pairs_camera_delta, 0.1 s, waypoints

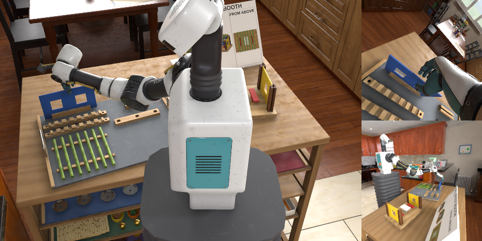R -453 -127 1647, 2 77 63, -48 -55 68, 26, tips 15 26 124, 21 68 125, 4 68 125, -13 68 122, -27 70 109. Base. Camera 1076, -2 -77 -64

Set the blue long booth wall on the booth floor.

position x=-1 y=+4 z=+4 rotation rx=+0.5 ry=-0.4 rz=-0.4 grip=+1 thumb thumb_x=+0 thumb_y=-1 thumb_z=+0 index index_x=+0 index_y=+0 index_z=+0 ring ring_x=+0 ring_y=+0 ring_z=+0 little little_x=-1 little_y=+0 little_z=+0 | base forward=+0 left=+0 turn_left=+0.0
